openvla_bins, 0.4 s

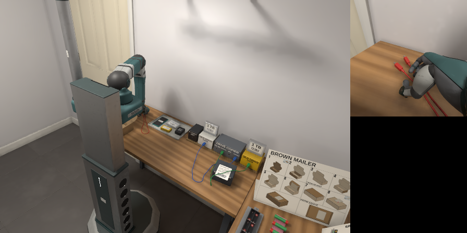R -284 -12 1854, -42 54 73, 66 -37 65, 15, tips 17 26 106, 17 67 107, 7 43 74. Base. Camera 1005, 6 -84 -54

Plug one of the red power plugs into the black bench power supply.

118 116 145 129 123 125 36 129 129 128 128 127 128 128 128 128 128 128 128
